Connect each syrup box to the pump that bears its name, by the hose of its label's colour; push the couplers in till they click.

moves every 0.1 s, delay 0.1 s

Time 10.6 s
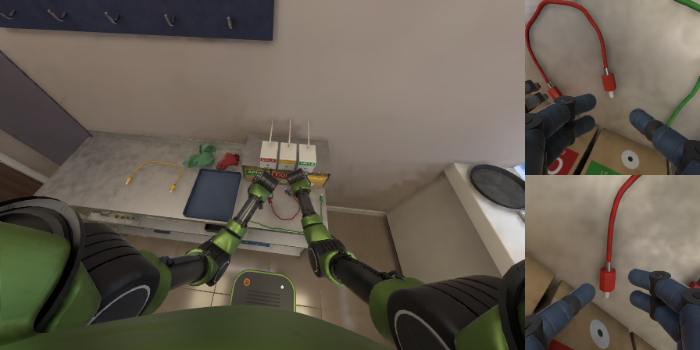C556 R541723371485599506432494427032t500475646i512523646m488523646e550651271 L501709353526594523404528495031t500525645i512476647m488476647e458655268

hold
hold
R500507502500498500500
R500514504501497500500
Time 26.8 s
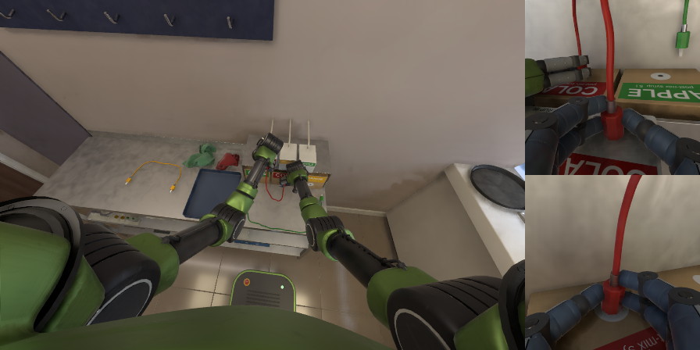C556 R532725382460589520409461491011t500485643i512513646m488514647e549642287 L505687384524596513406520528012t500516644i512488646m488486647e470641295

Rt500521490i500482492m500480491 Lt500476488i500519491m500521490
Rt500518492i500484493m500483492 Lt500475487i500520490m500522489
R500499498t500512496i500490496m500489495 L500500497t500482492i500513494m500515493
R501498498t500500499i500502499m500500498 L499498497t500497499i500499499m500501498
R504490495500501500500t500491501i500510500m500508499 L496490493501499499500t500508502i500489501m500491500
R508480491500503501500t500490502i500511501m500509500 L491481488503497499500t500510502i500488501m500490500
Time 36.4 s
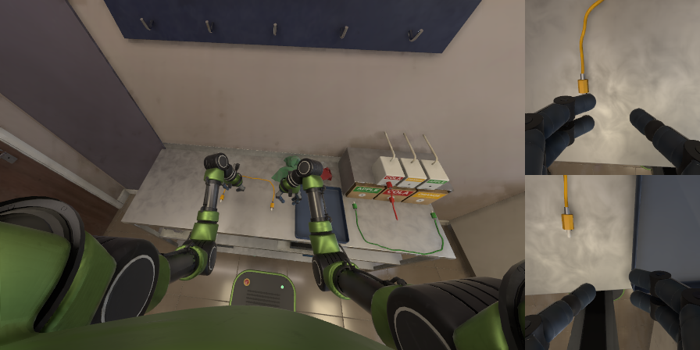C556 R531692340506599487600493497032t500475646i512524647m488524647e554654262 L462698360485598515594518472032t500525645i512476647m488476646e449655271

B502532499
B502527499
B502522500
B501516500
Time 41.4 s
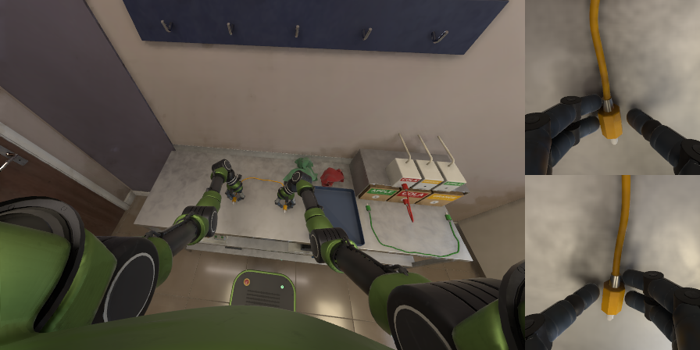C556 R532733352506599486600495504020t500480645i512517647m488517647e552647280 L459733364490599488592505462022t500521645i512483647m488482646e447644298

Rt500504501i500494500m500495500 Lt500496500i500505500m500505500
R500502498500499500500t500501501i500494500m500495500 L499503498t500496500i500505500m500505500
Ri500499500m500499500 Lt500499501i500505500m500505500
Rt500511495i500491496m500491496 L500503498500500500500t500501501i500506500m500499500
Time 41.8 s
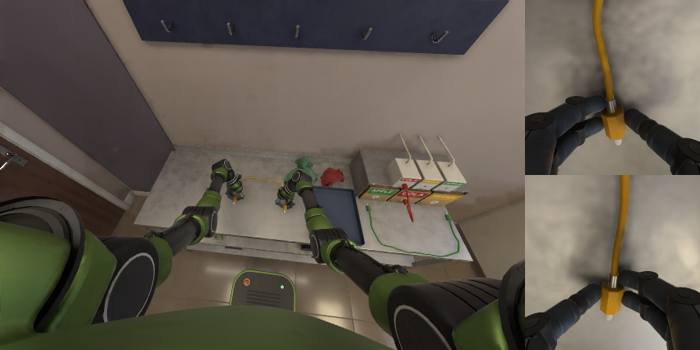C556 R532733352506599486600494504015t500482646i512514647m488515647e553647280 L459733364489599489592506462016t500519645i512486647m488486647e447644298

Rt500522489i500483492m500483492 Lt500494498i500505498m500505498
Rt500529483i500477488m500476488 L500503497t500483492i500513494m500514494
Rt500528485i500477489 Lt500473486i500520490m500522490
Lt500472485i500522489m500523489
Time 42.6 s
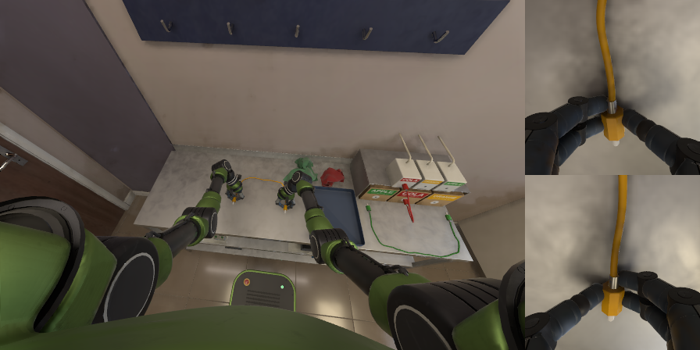C556 R532733351506599486600494504011t500485644i512512646m488514647e553647279 L459733363489599489592506462011t500516644i512488646m488487646e447645296

R500458498503499501500t500525488i500479491m500478490 L501459498507501499500t500476488i500520491m500522490
R501443497505497500500t500519491i500483493m500482492 L502445497510503499500t500481492i500515494m500517493
R501434496506494500500t500520490m500481492 L503435498513505499500t500479490i500517492m500519491
R501431497508491499500t500523489i500480491m500479491 L505433500516508500500t500476488i500520491m500521490
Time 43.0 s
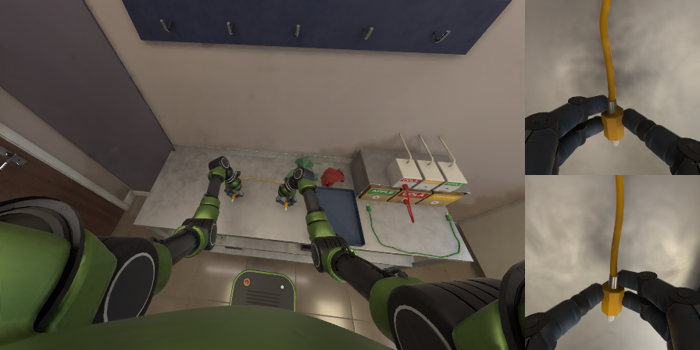C556 R532718351506599491600494507012t500484644i512512646m488514647e553650271 L459718364490600499592508461012t500516644i512488646m488487646e447650285

R502437498508487498500t500526486i500478489m500477489 L507441502517512501500t500473486i500522489m500524488
R503448498508482496500t500527486i500477489m500476489 L508453504517515503500
R503465498508479495500 L509469506516517504500m500524489
R503481498507477494500 L510483507515519506500t500476488i500520491m500522490
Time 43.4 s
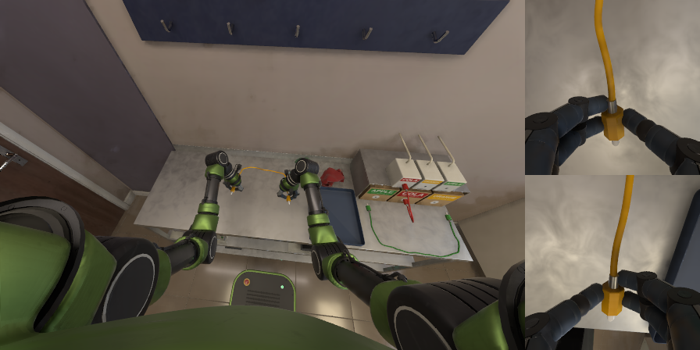C556 R533700351510599502597490523011t500485644i512512646m488514647e553652268 L461702366490598519585519451011t500516644i512488646m488487646e448653278

R503496497506477494500t500525487i500479490m500478490 L511496507514519507500t500481492i500515493m500517493
R503506497506477493500t500519492i500484493m500482493 L511506508513520508500
R503515497505477493500 L512516508513520509500t500481492
R503521498505477492500 L512522508512520510500
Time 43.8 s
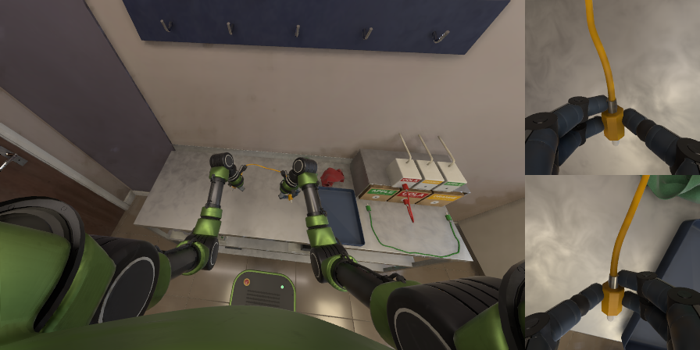C556 R534701351515598512587481546012t500484644i512512646m488514647e552652267 L465703369488593535571533438012t500517644i512488646m488487646e449654274

R503525498504476492500 L512527508511520511500
R503526498504476492500 L511529508510520512500t500480491i500516493m500518492
R504525497504477492500 L510528506510520512500t500477489i500518492m500520491
R503523497504477491500 L509526504509520513500t500474487i500521490m500523489
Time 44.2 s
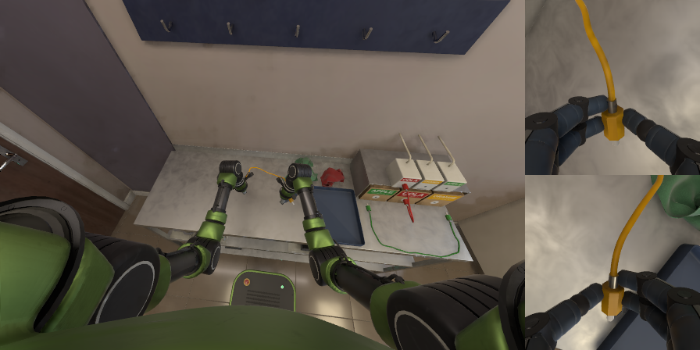C556 R535709351520596521570471565012t500484644i512512646m488514647e551653265 L468712372486586549551549429012t500516644i512488646m488487646e451654272

R504521496504477491500 L507523501509520513500t500473486
R504518496504477491500 L506519500508520514500
R504516496503477491500 L504515498507520514500t500476488i500520491m500522490
R504515496503477491500 L502511497506520514500t500481492i500515493m500517493
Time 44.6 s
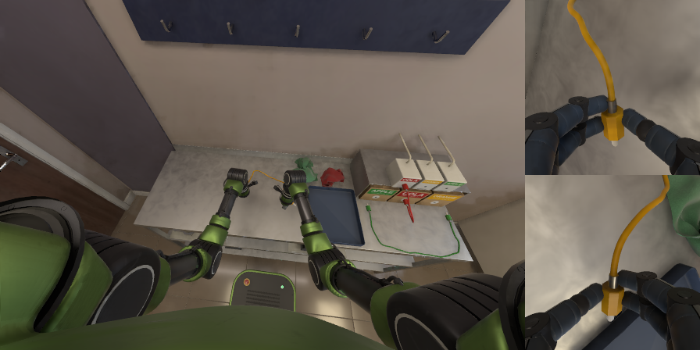C556 R536715350522593530549463579012t500484644i512512646m488514647e550653263 L470719373485579559526561425011t500516644i512488646m488487646e452655270

R505513496502477490500 L500507495505520515500
R506510496502477490500 L498503492504519515500t500481492
R506507496501477490500 L496498490503519515500
R506505496501477490500 L495494487502519515500
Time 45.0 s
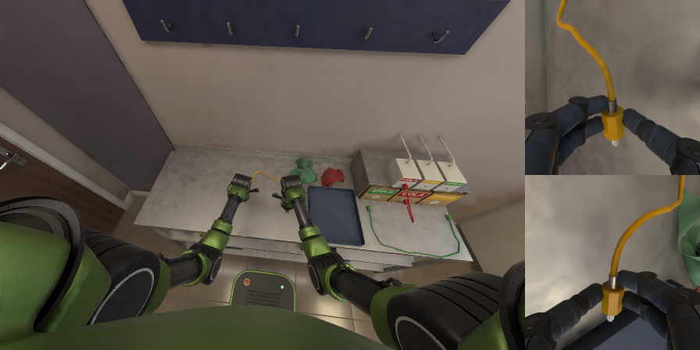C556 R538719350523589538523457587012t500484644i512512646m488514647e550654260 L470720372486574566500567425012t500516644i512488646m488487647e452656266

R506502496501477490500 L492489484501520516500
R506499495500477490500 L490484482500520516500
R506496495500477490500 L488479480498520516500
R507494495499477490500 L487475478497520515500
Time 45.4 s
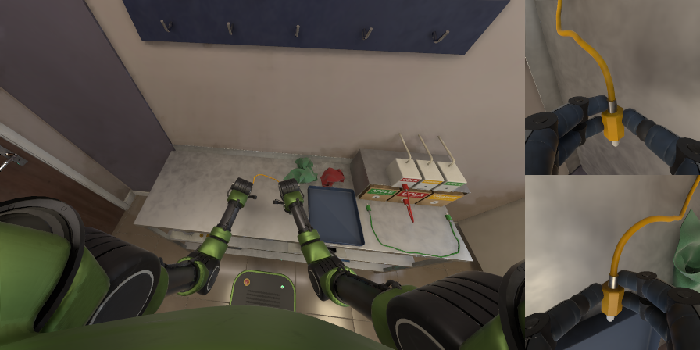C556 R540719349522587544496455589012t500484644i512512646m488514647e550655257 L467716367489572569472564429012t500516644i512488646m488487647e450657259

R507492495499477491500 L486473477497520515500t500480491i500516493m500518492
R508490494499477491500 L486472476496520515500t500477489i500518491m500520491
R508488493499477491500 L488472477496520514500t500475487i500521490m500523489
R508487492498477490500 L490473477496520514500t500473486i500522489
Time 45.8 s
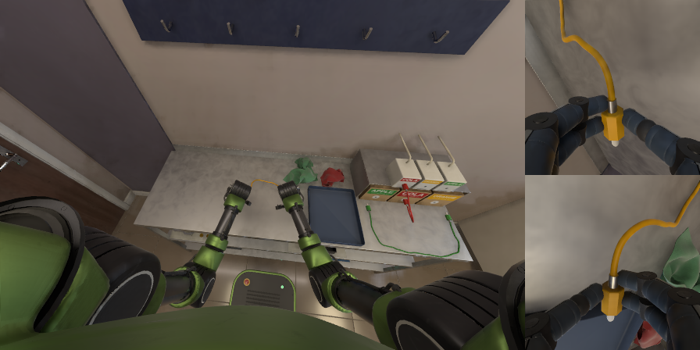C556 R542717347519585549469458585012t500484644i512512646m488514647e551656253 L463707360493573568447555435012t500516644i512488646m488487646e447657252

R508485491498477491500 L492475478496520513500
R509482490498477491500 L494476479495520513500
R509480489497477491500 L497477480495521513500
R509477488497476491500 L500478480494521512500t500476488i500520491m500522490
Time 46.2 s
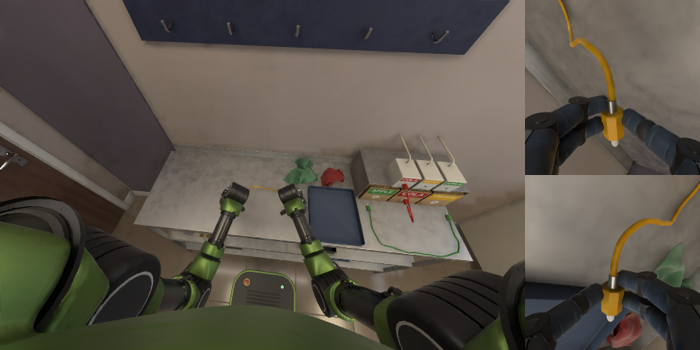C556 R545712345514585551444465575012t500484644i512512646m488514647e553657247 L461700353498576565427543447011t500516644i512489646m488487646e445657245

R509474486497476492500 L504480482494522512500t500479490i500518492m500520491
R509471484497477492500 L507482484494522511500t500482492i500515493m500517492
R510468482496477492500 L510484485494522510500m500517493
R509467481496477492500t500522489i500481491m500480491 L512485487493522510500
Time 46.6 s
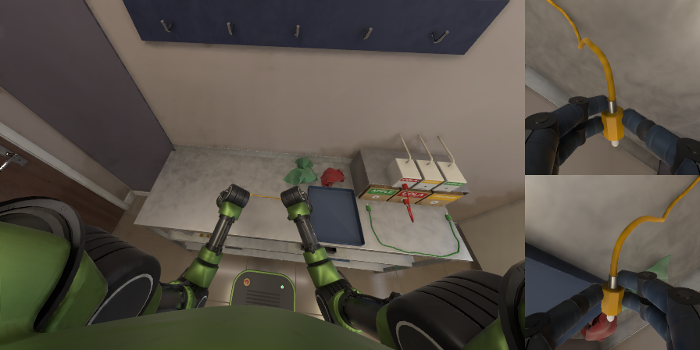C556 R548703341509586551424473559012t500484644i512512646m488514647e555657240 L463694348503580560411530465012t500516644i512488646m488487647e443657242

R509467482495476493500t500521490i500482492m500481492 L513486487493522509500
R509468482495476493500t500522489m500480491 L512486488493522509500
R509470484495476494500t500521490m500481492 L512485488493523508500
R509471485496477494500t500519492i500484493m500482493 L510485489493523507500
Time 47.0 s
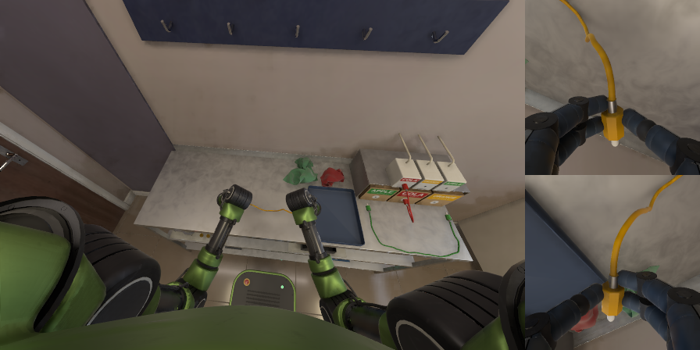C556 R550693335502588547409482538012t500484644i512512646m488514647e557657234 L467690344509585552403519486012t500516644i512488646m488486647e443657242

R509474486496476495500 L509484490493523506500
R508475488496477495500 L508484490493523506500
R507480490496479495500 L506484492494520505500
R506484492497483496500 L504486493495517504500
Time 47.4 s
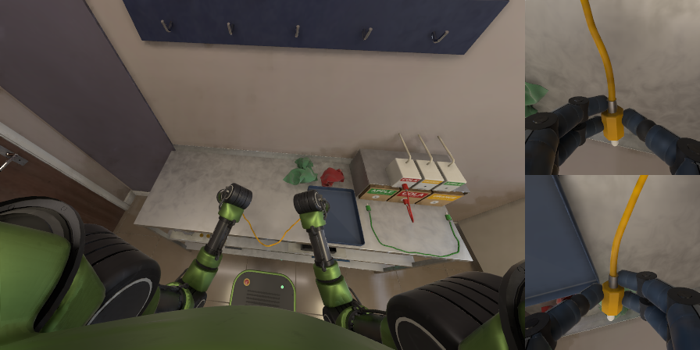C556 R553685331495590543402488514012t500484644i512512646m488514647e558657230 L470685341515590542401512509012t500516644i512488646m488486647e443657242

R504490495498488498500 L502491496497511502500
R502494497499494499500 L501495497
hold
L500499498500501500500
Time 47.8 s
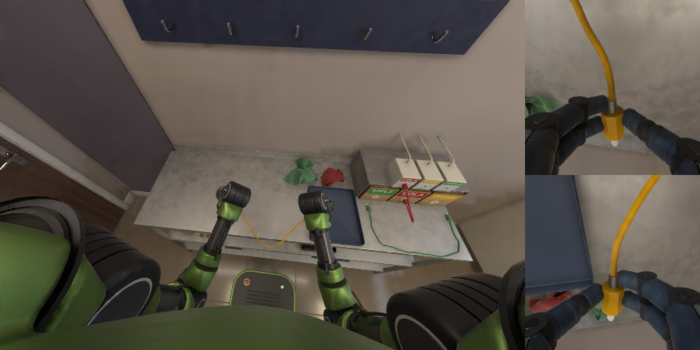C556 R554683330493591540401490504012t500484644i512512646m488514647e558657229 L470683340517591538402510518012t500516644i512488646m488486647e443657242

hold
hold
hold
hold
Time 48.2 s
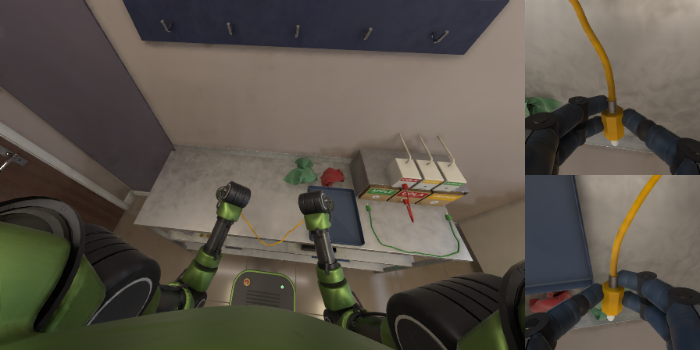C556 R554683330493591540401490504012t500484644i512512646m488514647e558657229 L470683340517591538402510519012t500516644i512488646m488486647e443657242

hold
B500498500
B500494500
B499489500
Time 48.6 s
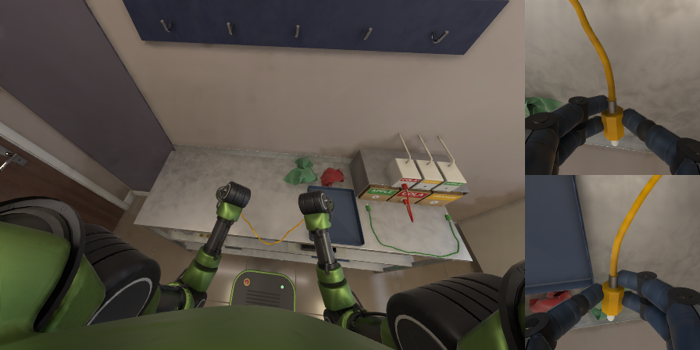C556 R554682330493591540401490505012t500484644i512512646m488514647e559657229 L471683340517591538402511519012t500516644i512488646m488486647e444657242

B498483500
R503500498 B498477500
B497472501
B497467501
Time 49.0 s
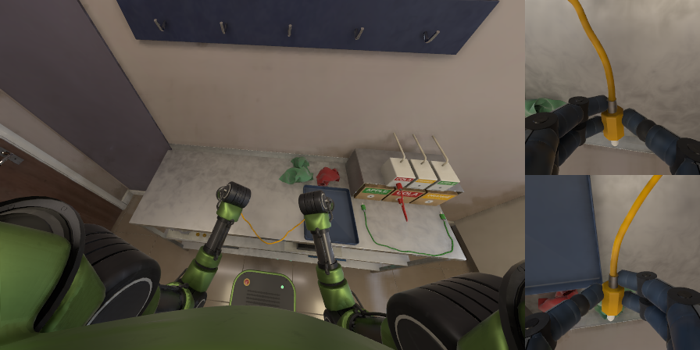C556 R554683330493591540401490505012t500484644i512512646m488514647e559657228 L471683340517591538402511519012t500516644i512488646m488486647e443657241

B496462500
B496458500
B496453501
B496449501
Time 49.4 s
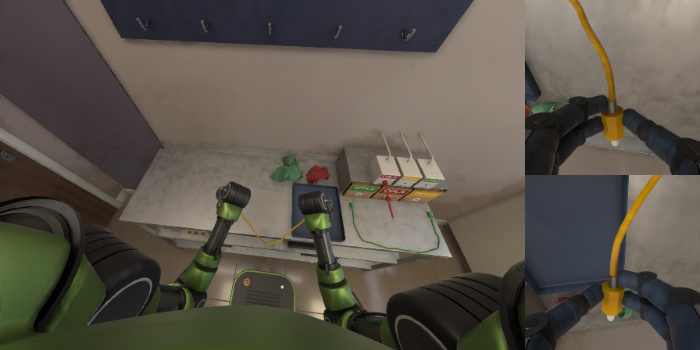C556 R554683330493591540401490505012t500484644i512512646m488514647e559657229 L471683340517591538402511519012t500516644i512488646m488486647e443657242

B495446501
B494442501
B494439501
B494437500
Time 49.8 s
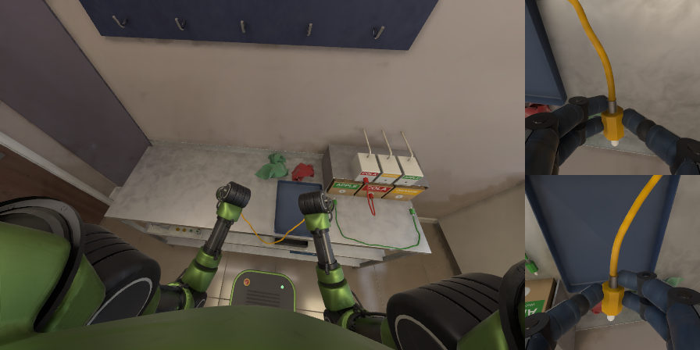C556 R554683330493591540401490505012t500484644i512512646m488514647e558657228 L470683340517591538402511519012t500516644i512488646m488486647e443657241

B494435500
B494433501
B494432501
B493431501
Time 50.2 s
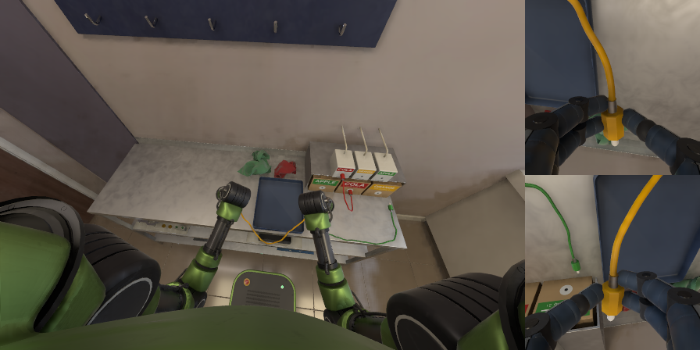C556 R554683330493591540401490505012t500484644i512512646m488514647e558657229 L470683340517591538402510519012t500516644i512488646m488486647e443657242

B493431501
B494431501
B494432501
B494433501
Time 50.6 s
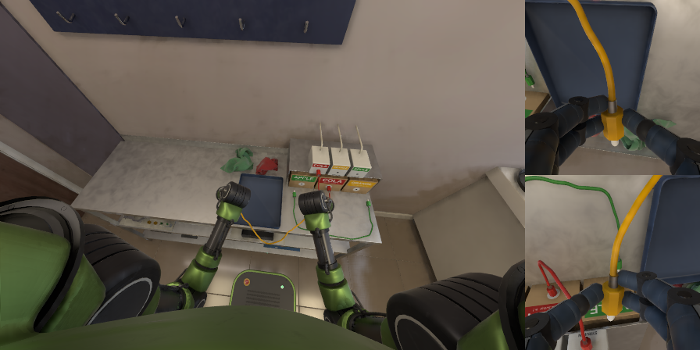C556 R553683330493591541401490505012t500484644i512512646m488514647e558657229 L470683340517591538402510519012t500516644i512488646m488486647e442657242

B494434501
B494436501
B494439500
B494442500
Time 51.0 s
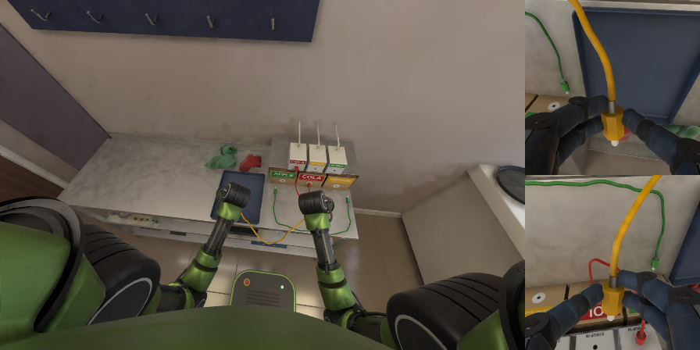C556 R553683330493591540401490505012t500484644i512512646m488514647e557657229 L470683340517591538402510519012t500516644i512488646m488486647e442657242

B495446501
B495449501
B496453501
B496457501
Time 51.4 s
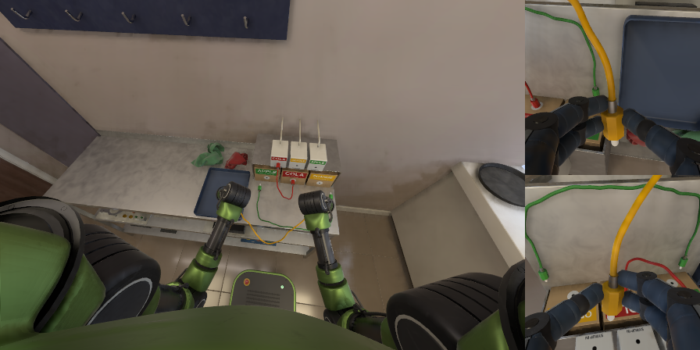C556 R553683331493591540401490504012t500484644i512512646m488514647e557657229 L470683340517591538402510519012t500516644i512488646m488486647e442657242

B497462500
B497467500
B497472500
B497477500
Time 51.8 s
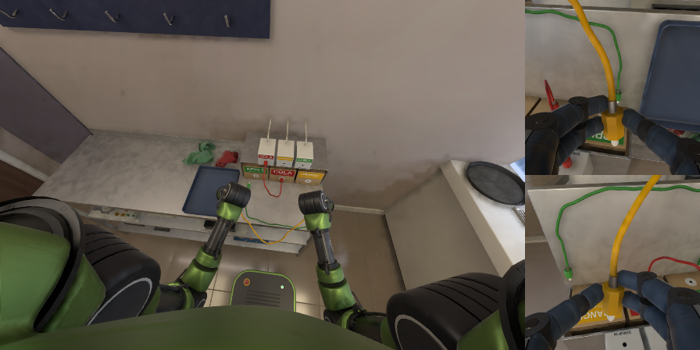C556 R553683330492591540401490505012t500484644i512512646m488514647e557657229 L470683340517591538402510519012t500516644i512488646m488486647e442657242

B498483500
B499488501
B500494500
hold
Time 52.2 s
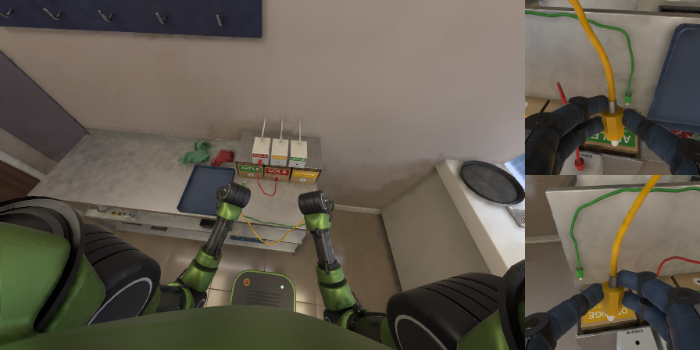C556 R553683331492591541401490504012t500484644i512512646m488514647e557657229 L470683340517591538402510519012t500516644i512488646m488486647e442657242

hold
hold
hold
hold
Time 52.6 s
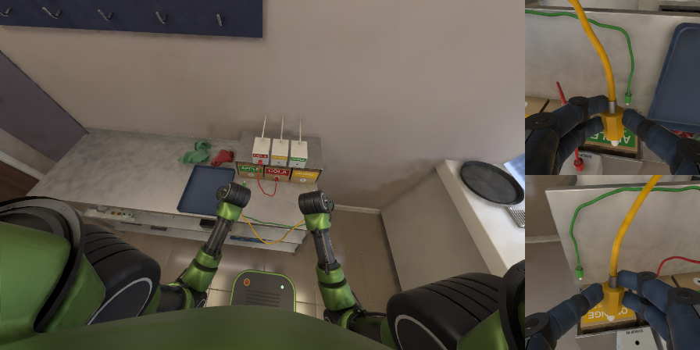C556 R554683330493591540401490505012t500484644i512512646m488514647e558657228 L470683340517591538402511519012t500516644i512488646m488486647e443657241

hold
hold
hold
hold
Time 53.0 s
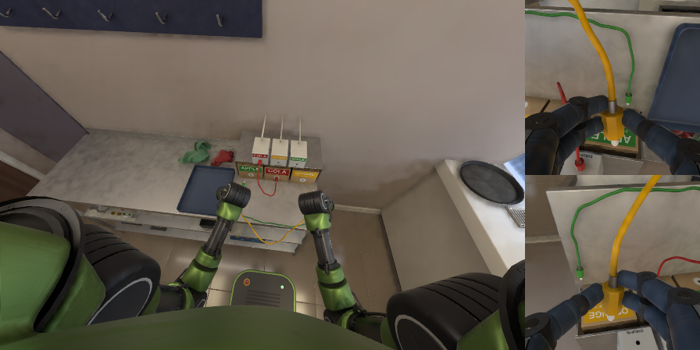C556 R553683330493591540401490505012t500484644i512512646m488514647e558657229 L470683340517591538402510519012t500516644i512488646m488486647e442657242

hold
hold
hold
R501506506499500500500 L508500505499501500500
R502513514498499501500 L517501512498501501500
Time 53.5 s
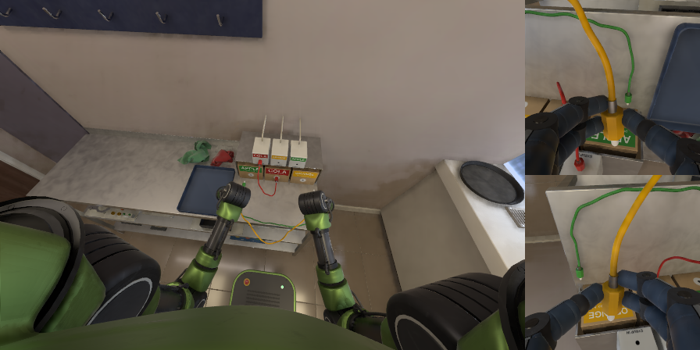C556 R554683330493591540401490505012t500484644i512512646m488514647e558657229 L470683340517591538402510519012t500516644i512488646m488486647e443657242

R504524525496498502500 L530503522496502501500
R505533534495497503500 L542504530495503501500
R507541541494497503500t500521490i500483492m500481491 L551504535494503502500
R508545544493497504500t500524488i500480491m500479490 L556504536493504502500
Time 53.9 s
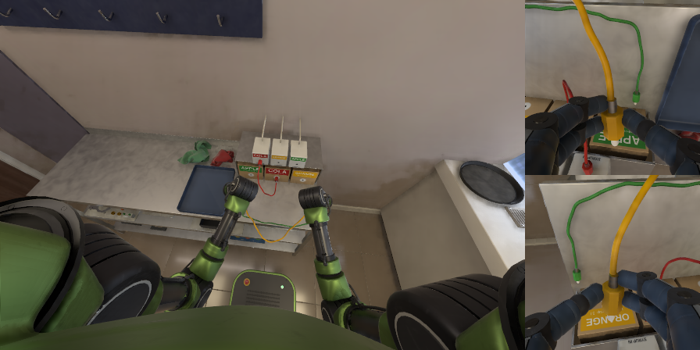C556 R555691339490593536401488503012t500484644i512512646m488514647e556657238 L480684347517593534403510520012t500516644i512488646m488486647e450657255

R509546545493496504500t500526487i500478490m500477489 L559504536492504502500t500480491i500516493m500518492
R509547545492496504500t500527486i500477489m500476489 L560503536492504502500t500477489i500518491m500521490
R508547545492496504500 L560503536492505502500t500475487i500520490m500523489
R507547545493496504500 L559503537492505502500t500474486i500521489m500524488
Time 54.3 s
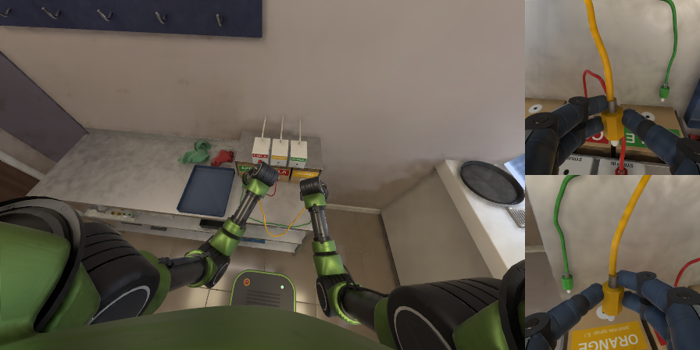C556 R557706353484595527401484500011t500485644i512512646m488514647e555656254 L498686359515596525403509523011t500516644i512489646m488486647e463653273

R507543547494497503500 L554503540493504501500
R507538546495498502500 L548502543494503501500
R506529541497498501500 L535500541496502501500
R504521532499499501500 L523499535
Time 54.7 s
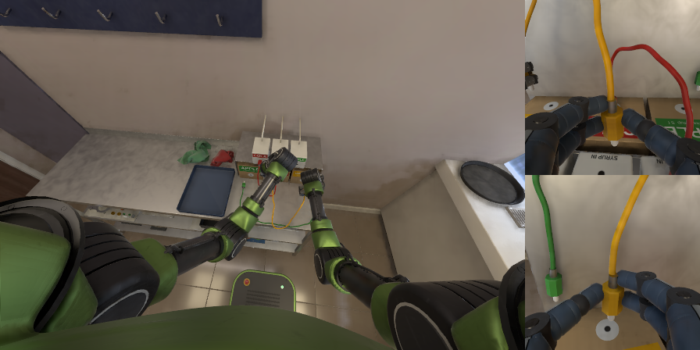C556 R559720367480596520402480498011t500485644i512511646m488514647e555650272 L515687372514598516404509527011t500516643i512489646m488486647e476643290

R503512522 L511498525499501500500
R501506513 L504498515
R500502506 Lt500476489i500520491m500522490
Rt500522489i500482491m500480491 L499499503t500482492i500515493m500518492
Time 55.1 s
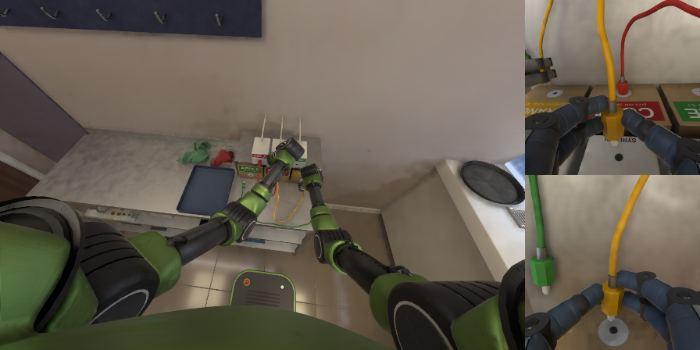C556 R560725375479596519402479497011t500485644i512511646m488514647e555647279 L519687380514598514404509528011t500516643i512489646m488486647e479638295

Rt500519491i500484493m500483492 L499499501m500517493
hold
hold
hold
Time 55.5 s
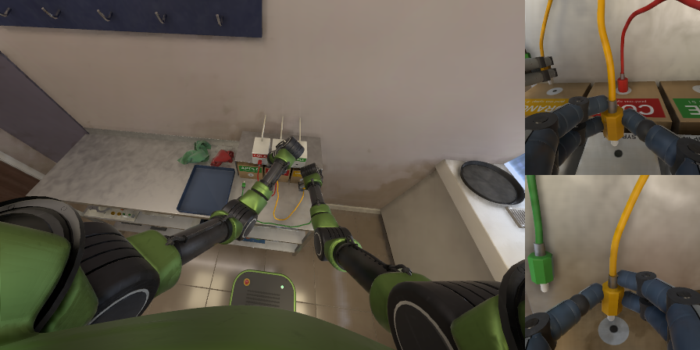C556 R560725375479596519402479498012t500484644i512512646m488514647e555646280 L519687381514598515404509528012t500516644i512489646m488486647e479637296

hold
hold
R499498499
R498498499 L498499498
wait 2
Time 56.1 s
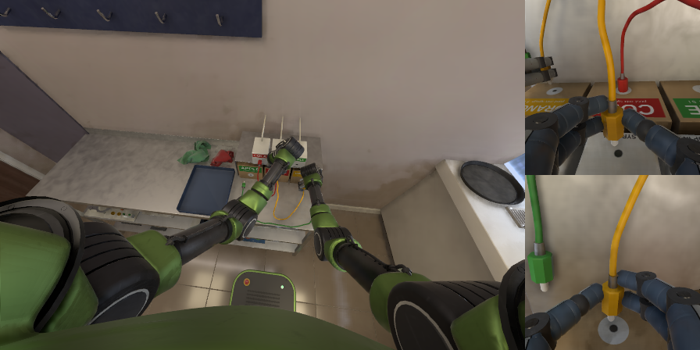C556 R560725375479596519402479497012t500484644i512512646m488514646e555646280 L519687381514598515404509528012t500516644i512489646m488486647e479637296

hold
R499500503499500500500 L499499503
R498500507 L499500506499499500500
R498500509 L499500509
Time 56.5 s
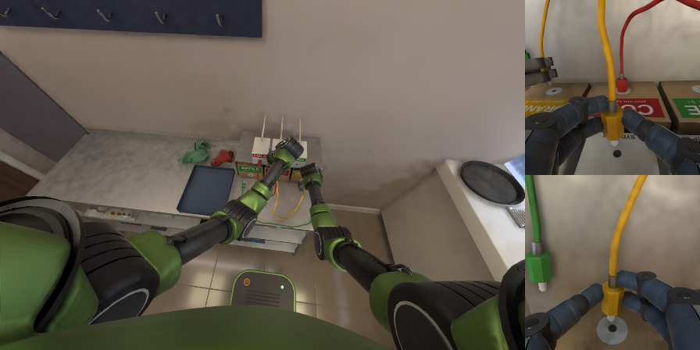C556 R560725377479596519402479498012t500484644i512512646m488514646e555645282 L519687382514598515404509528012t500516644i512489646m488486647e479637297

R498500508 L499500509
R499500506 L500499510500499500500
R499499505 L500498509
R500499505 L500498507
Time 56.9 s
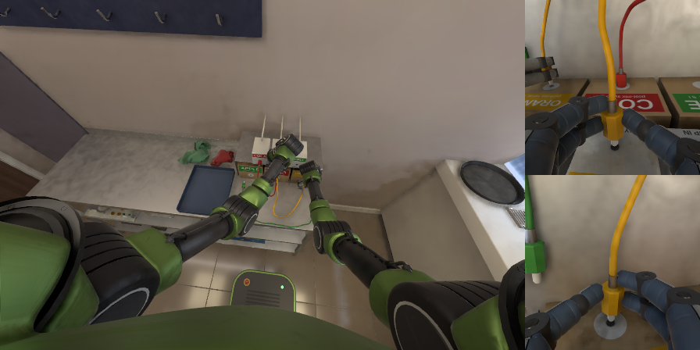C556 R559725379479596518402479498012t500484644i512512646m488514646e555644285 L519688385514598514404509527012t500516644i512489646m488486647e480634300

R500499506 L500498506
R500498507 L500499504
R500499506
R500499505 Lt500479490i500517492m500520491
